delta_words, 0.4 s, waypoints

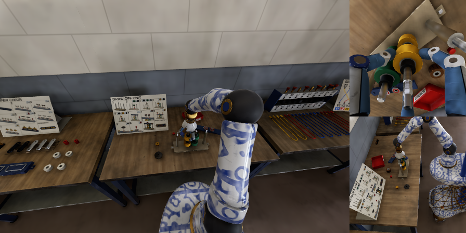R 91 633 488, 0 100 0, -44 0 90, 44, tips 0 -31 146, 26 14 146, -26 14 146. Base. Camera 1621, 0 68 73, 100 0 0

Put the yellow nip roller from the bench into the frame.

R right 0 tipaway 0 close 1t500499500i501500500m499500500 B500500500
